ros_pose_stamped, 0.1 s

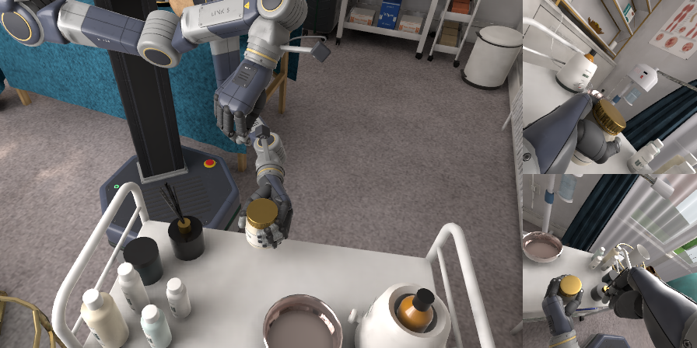R 523 127 840, 0 0 -100, 48 -88 0, 0, tips 13 64 114, 22 50 124, 3 48 124, -12 51 122, -28 53 109. L 618 103 691, 50 -85 -15, -86 -49 -12, 33, tips 16 -23 122, 19 -70 123, 5 -72 124, -12 -75 121, -27 -85 109. Camera 1054 -61 1287, -67 28 -69, 37 93 1
right_pose: {position: {x: 0.5233, y: 0.1274, z: 0.8404}, orientation: {x: 0.968, y: 0.249, z: -0.003, w: 0.002}}
right_gripper: {position: 0.0000}
right_thumb: {thumb_x: 0.0135, thumb_y: 0.0636, thumb_z: 0.1141}
right_index: {index_x: 0.0216, index_y: 0.0497, index_z: 0.1235}
right_middle: {middle_x: 0.0033, middle_y: 0.0485, middle_z: 0.1240}
right_ring: {ring_x: -0.0124, ring_y: 0.0510, ring_z: 0.1218}
right_little: {little_x: -0.0277, little_y: 0.0530, little_z: 0.1093}
left_pose: {position: {x: 0.6175, y: 0.1032, z: 0.6910}, orientation: {x: 0.636, y: -0.415, z: 0.584, w: 0.288}}
left_gripper: {position: 0.0327}
left_thumb: {thumb_x: 0.0159, thumb_y: -0.0234, thumb_z: 0.1219}
left_index: {index_x: 0.0195, index_y: -0.0704, index_z: 0.1230}
left_middle: {middle_x: 0.0049, middle_y: -0.0718, middle_z: 0.1241}
left_ring: {ring_x: -0.0121, ring_y: -0.0750, ring_z: 0.1212}
left_little: {little_x: -0.0270, little_y: -0.0846, little_z: 0.1091}

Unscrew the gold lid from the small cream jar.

right_pose: {position: {x: 0.5232, y: 0.1275, z: 0.8405}, orientation: {x: 0.968, y: 0.250, z: -0.003, w: 0.001}}
right_thumb: {thumb_x: 0.0218, thumb_y: 0.0874, thumb_z: 0.0929}
right_index: {index_x: 0.0183, index_y: 0.0245, index_z: 0.1085}
right_middle: {middle_x: 0.0052, middle_y: 0.0352, middle_z: 0.1159}
right_ring: {ring_x: -0.0124, ring_y: 0.0517, ring_z: 0.1217}
right_little: {little_x: -0.0276, little_y: 0.0537, little_z: 0.1093}
left_pose: {position: {x: 0.6271, y: 0.1006, z: 0.6780}, orientation: {x: 0.610, y: -0.428, z: 0.598, w: 0.296}}
left_gripper: {position: 0.0174}
left_thumb: {thumb_x: 0.0187, thumb_y: -0.0653, thumb_z: 0.1049}
left_index: {index_x: 0.0197, index_y: -0.0494, index_z: 0.1176}
left_middle: {middle_x: 0.0058, middle_y: -0.0668, middle_z: 0.1221}
left_ring: {ring_x: -0.0121, ring_y: -0.0690, ring_z: 0.1192}
left_little: {little_x: -0.0259, little_y: -0.0792, little_z: 0.1101}
